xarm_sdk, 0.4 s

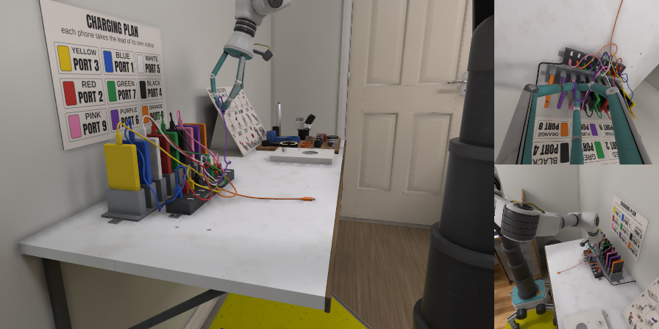R 562 -297 220, 26 21 -94, 18 95 27, 0, tips 0 -11 197, 3 2 199, -3 2 198. Base. Camera 214 562 286, 30 -92 -25, -95 -30 -2
arm.set_servo_cartesian([562.0, -297.1, 220.2, 164.3, 11.7, 165.8])
arm.set_gripper_position(0)
arm.move_thumb(0.0, -11.4, 197.0)
arm.move_index(3.3, 2.1, 198.6)
arm.move_middle(-3.1, 2.2, 198.2)
base.move(0.0, 0.0, 0.0)

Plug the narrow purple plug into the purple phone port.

arm.set_servo_cartesian([642.2, -306.5, 226.1, 166.1, 12.7, 175.5])
arm.set_gripper_position(326)
arm.move_thumb(0.0, 22.9, 180.6)
arm.move_index(-41.2, -23.5, 167.1)
arm.move_middle(41.4, -23.9, 166.7)
